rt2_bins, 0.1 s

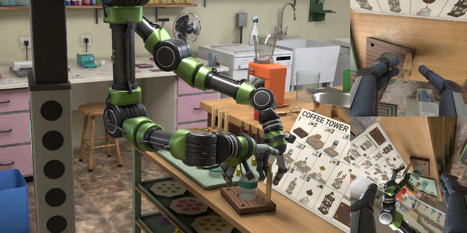R 379 -442 226, 57 54 -62, -81 22 -55, 126, tips 0 -75 146, 12 74 147, -12 74 147. L 525 -285 118, -1 4 -100, 17 -98 -5, 39, tips 0 29 145, 12 -27 147, -12 -27 147. Base. Camera -198 -1606 725, 28 92 -27, 96 -29 2

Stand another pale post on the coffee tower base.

0 128 128 128 128 128 128 0 128 128 128 128 128 128 128 128 128 128 128 128 128 128 128 172 128 128 128 128 128 128 128 128 128 128 128 128
